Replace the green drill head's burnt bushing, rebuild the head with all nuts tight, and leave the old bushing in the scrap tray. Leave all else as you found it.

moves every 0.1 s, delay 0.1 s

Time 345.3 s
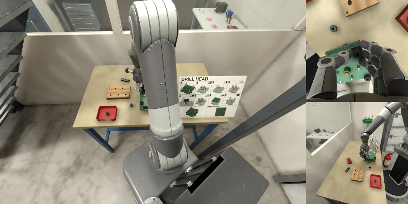C554 R477667403500600500553500585023t500478675i530516676m500524678r470517676e497534330 E464555

R500500502500554500500
R501500501500554500500
R501499501500554500500
R501500501500555500500
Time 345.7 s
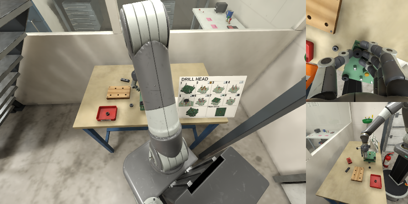C554 R477667403500600500598500518023t500478675i530516676m500524678r470517676e491534329 E464555

R501500501501555500500
R501500500500554500500
R501500500500554500500
R501500500500554500500
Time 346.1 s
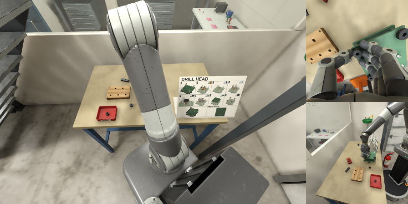C554 R477667403500600500579500439023t500478675i530516676m500524678r470517676e484535327 E464555

R501500499500554500500e487503496
R501500499500551500500t500508498m500492498
R501500499500532500500t500503499m500497499
Rt500499500i500501500m500501500r500501500
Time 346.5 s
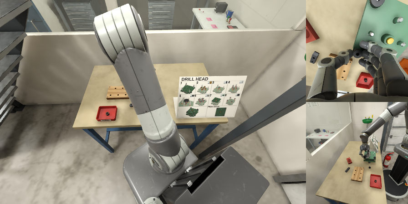C554 R477667403500600500511500401023t500477676i530516676m500524678r470517676e479537326 E464555

Rt500498500i500503500m500502500r500502500
Rt500497500i500504500m500504500r500504500
Rt500497500i500504500m500504500r500504500
Rm500501500
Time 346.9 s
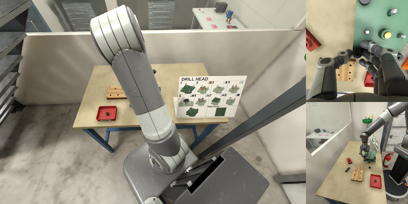C554 R477667403500600500511500401028t500475676i530518676m500526679r470519676e479536326 E464555

R500499500500497500500
R500500500500479500500i500504501r500503501
R500500500500459500500t500499500i500505501r500503501
R500500500500450500500r500504502
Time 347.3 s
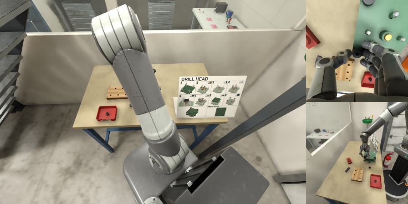C554 R477667403500600500533500406031t500473676i530521677m500527678r470522677e482536326 E464555

R500500500500449500500i500503501r500503501
R500499500500450500500i500502501
R500499500500450500500
R500500500500449500500
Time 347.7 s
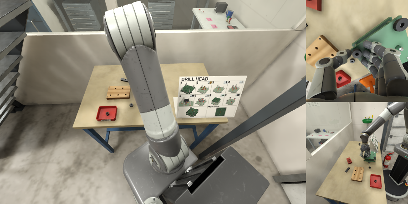C554 R477667403500600500594500465031t500472676i530525678m500527678r470526678e488534328 E464555

R500500500500449500500
R500500500500450500500e516498505
R500500500500450500500
R500500500500450500500
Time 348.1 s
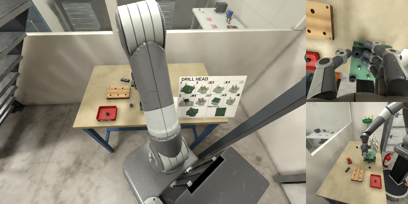C554 R477667403500600500591500541031t500472676i530526678m500527678r470526678e494534330 E464555

R500500500500449500500
R500500500500449500500
R500500500499450500500
R500500500499450500500
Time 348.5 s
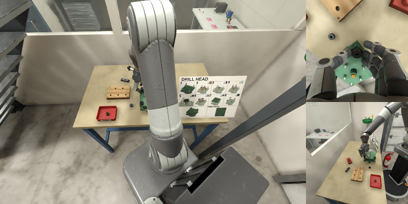C554 R477667403500600501544499590031t500472676i530526678m500527678r470526678e499534331 E464555

R500500500500449500500
R500500500500449500500
R500500500500450500500
R500500500500450500500
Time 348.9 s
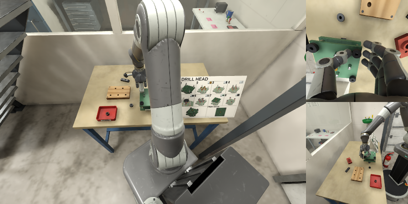C554 R477667403500600500468500595031t500472676i530526678m500527678r470526678e504534333 E464555

R500500500500449500500
R501500500499450500500
R501500500499450500500
R500500500500450500500e515502504
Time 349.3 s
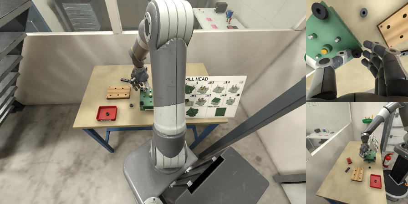C554 R477667403500600500411500545031t500472676i530526678m500527678r470526678e509535334 E464555

R500500500500449500500
R500500500500449500500
R499500500500449500500
R500500500500450500500
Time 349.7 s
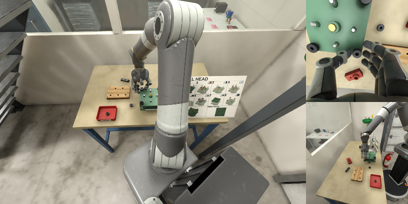C554 R477667403500600500405500468031t500472676i530526678m500527678r470526678e515536336 E464555

R500500500500450500500t500504500i500495500m500495500r500496500
R500500500500450500500t500505500m500494500r500495500
R500500500500453500500t500505500i500495500m500494500
R500500500500471500500t500501499i500499499m500498499r500500499
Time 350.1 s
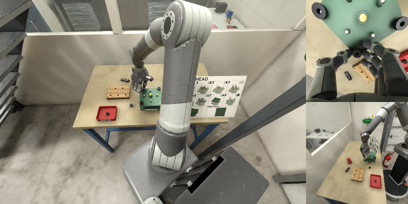C554 R477667403500600500461500408025t500475676i530521678m500524679r470522678e520537338 E464555

R500500500500494500500t500505498i500498499m500496498r500499499
R500500500500522500500t500509496i500497498m500494497r500497498
R500500500500544500500t500511496i500496498r500496499
R499499500500553500500i500496499m500492498
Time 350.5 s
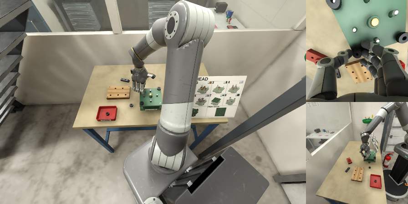C554 R477667403500600500448500415023t500477675i530519677m500523678r470520677e518537337 E464555

R499499499500555500500t500509497r500498500
R499499499500555500500
R499499499500554500500t500509497r500499500
R499499500500554500500i500499500r500499500
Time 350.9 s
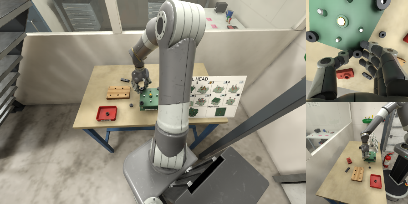C554 R478668403500600500402500482023t500477675i530516676m500523678r470518676e512535335 E464555

R499499500500555500500m500491497e489498496
R498499500500555500500
R499499500500554500500t500510497
R499499501500554500500
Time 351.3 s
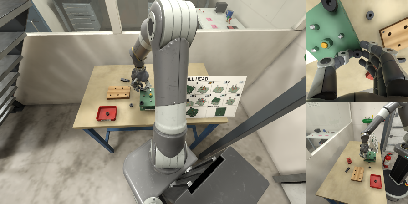C554 R477667403500600500421500562023t500477675i530515676m500523678r470517676e506534333 E464555

R499499501500554499500
R499499501501554499500
R499499501501554500500
R499499501500554500500
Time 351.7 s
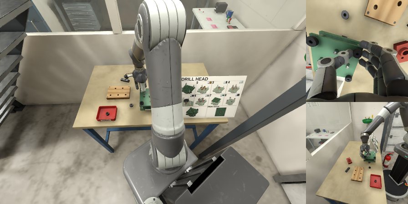C554 R477667403500600500493500600023t500477675i530515676m500523678r470517676e501534332 E464555

R500499502500554500500
R500499502501554500500i500499500r500499500
R500499501501555500500e491500497
R501499501500555500500
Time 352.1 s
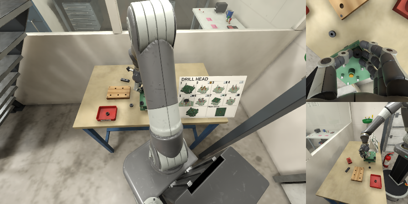C554 R477667403500600500569500572023t500478675i530515676m500524678r470517676e496534330 E464555

R501499501500554500500m500490498
R501500501500554500500
R501500501500555500500
R501500500500554500500m500490497
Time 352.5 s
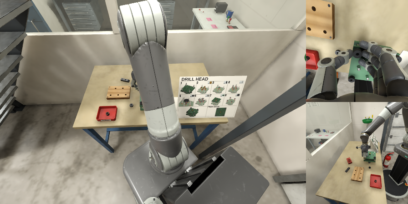C554 R477667403500600500599500486023t500477675i530514676m500523679r470516676e490534329 E464555

R501500500500554500500
R501500500500554500500
R501500499500554500500
R500500499500554500500
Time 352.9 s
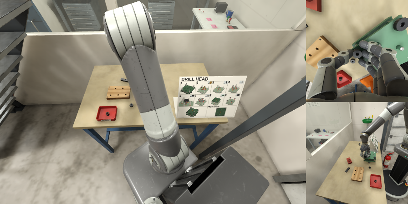C554 R477667403500600500556500417022t500477676i530514676m500523678r470516676e483536327 E464555

R500500499500551500500t500508497m500493498e487503496
R500500499500531500500t500503499m500497499
R500500499500510500500t500499500i500501500m500501500r500501500
Rt500498500i500502500m500502500r500502500
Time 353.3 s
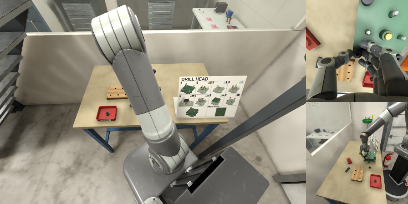C554 R477667403500600500511500401023t500477676i530514676m500523678r470516676e479537326 E464555

R500500499501500500500t500497500i500504500m500504500r500504500
Rt500497500i500505500m500504500r500505500
R500500500500500500500m500504500
Ri500502500m500503500r500502500
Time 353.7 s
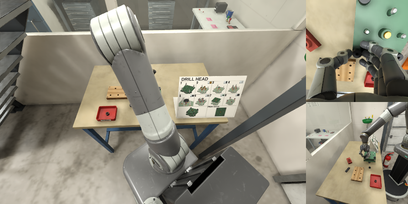C554 R477667403500600500510500401031t500473676i530519676m500527678r470521676e479537326 E464555

hold
R500500500500496500500
R500500500500478500500
R500500500500459500500
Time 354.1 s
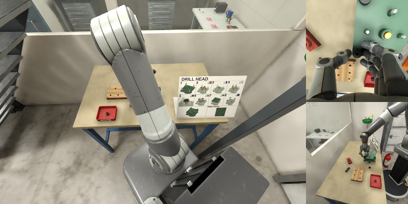C554 R477667403500600500525500403033t500473676i530520676m500528678r470521676e480536326 E464555

R501500500500451500500
R500500500500450500500i500503501m500499501r500501501
R500500500500449500500
R500500500500449500500m500498500
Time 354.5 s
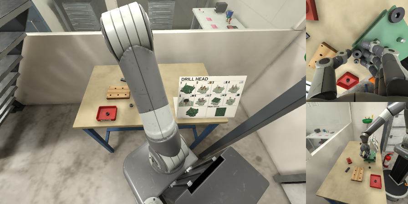C554 R477667403500600500585500448032t500473676i530521677m500528679r470522677e486535328 E464555

R500500500500450500500m500499500
R500500500500450500500
R500500500500449500500
R500500500500449500500
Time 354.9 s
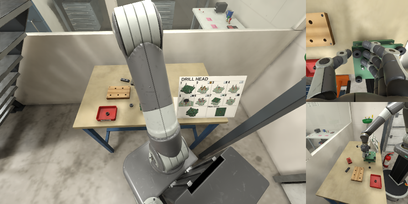C554 R477667403501600500599499513031t500473676i530522677m500527678r470522677e492534329 E464555

R500500500499450500500e516499505
R500500500499449500500
R501500501500449501500
R500500500500450501500
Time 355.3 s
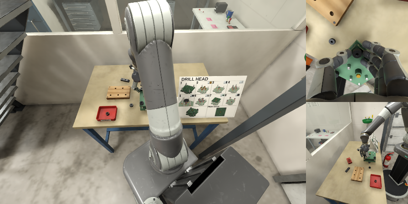C554 R477667403500600500553500585031t500472676i530522677m500527679r470522677e498534331 E464555

R500500499500450500500
R500500500500449500500i500501500r500501500
R500500500500449500500
R501500500500450500500i500502501r500502501
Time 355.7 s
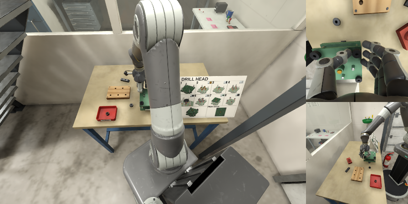C554 R477667403500600500487500599031t500473676i530523677m500527679r470523677e503534332 E464555

R500500500500450500500
R500500500500450499500
R500500500500449499500t500499500i500501500m500499500r500501500
R500500500499449500500i500501500r500501500
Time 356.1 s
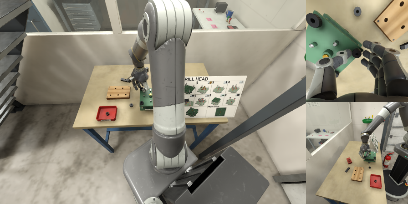C554 R477667403500600501421500561031t500473676i530524678m500527679r470524678e508534334 E464555

R501500500499450500500
R500500500500450500500i500501500r500501500
R500500500500450500500i500501500r500501500e515503505
R500500500500449500500
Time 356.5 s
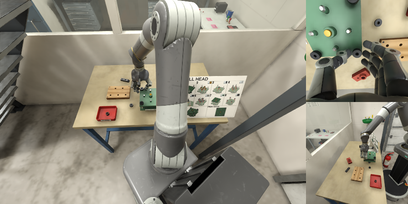C554 R477667403500600500401500488031t500472676i530525678m500526678r470525678e513535336 E464555

R500500500500449500500
R500500500500450500500t500504500i500496500m500495500r500496500
R500500500500450500500t500505500i500495500m500494500r500495500
R500500500500453500500t500505500r500495500
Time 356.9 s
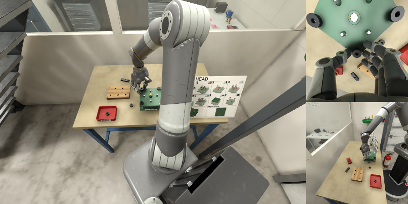C554 R477667403500600500446500416026t500474676i530523678m500523679r470523678e519537338 E464555

R500500500500471500500t500501500i500501500m500498499r500500499
R500501500500495500500t500504498i500500499m500496498r500499499
R500501500500523500500t500508497i500498499m500494498r500498499
R500500500500544500500t500511496i500495499m500493498r500496499
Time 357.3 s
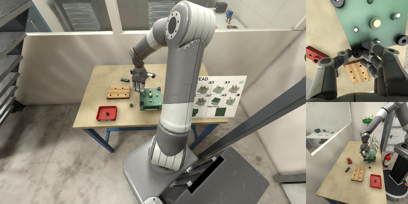C554 R477667403500600500455500411024t500476676i530522677m500523678r470521677e520537338 E464555

R500500500500553500500i500496499
R500500500500555500500i500496499m500491498r500496499
R499500500500554500500t500510497
R499500500500554500500
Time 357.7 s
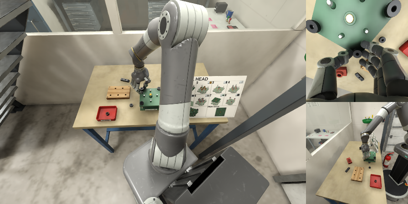C554 R477668403500600500407500462023t500477675i530518676m500523678r470517676e513536336 E464555

R499499500500554500500m500490497
R499500500500554500500
R499500500500555500500e489498496
R499500500500554500500
